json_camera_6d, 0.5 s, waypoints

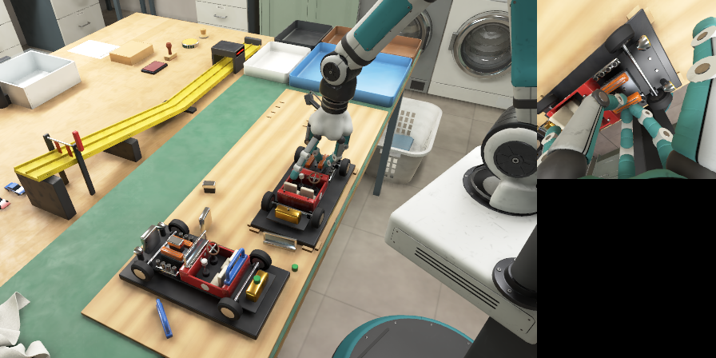R 140 -51 1039, -5 74 67, 90 33 -29, 8, tips 0 -12 146, 111 -36 130, 6 10 146, -7 10 147, -112 -36 129. Base. Camera 730, 0 -76 -65
{"arm": {"position": [0.140, -0.051, 1.039], "rotation": [0.435, -0.584, 0.685, 0.899, 0.326, -0.293], "gripper": 0.008, "thumb": [0.000, -0.012, 0.146], "index": [0.111, -0.036, 0.130], "middle": [0.006, 0.010, 0.146], "ring": [-0.007, 0.010, 0.147], "little": [-0.112, -0.036, 0.129]}, "base": [0.000, 0.000, 0.000]}

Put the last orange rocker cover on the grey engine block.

{"arm": {"position": [0.141, -0.041, 1.047], "rotation": [0.425, -0.581, 0.694, 0.904, 0.317, -0.288], "gripper": 0.000, "thumb": [0.000, 0.002, 0.137], "index": [0.111, -0.036, 0.130], "middle": [0.000, 0.000, 0.139], "ring": [-0.001, 0.002, 0.142], "little": [-0.112, -0.036, 0.129]}, "base": [0.000, 0.000, 0.000]}
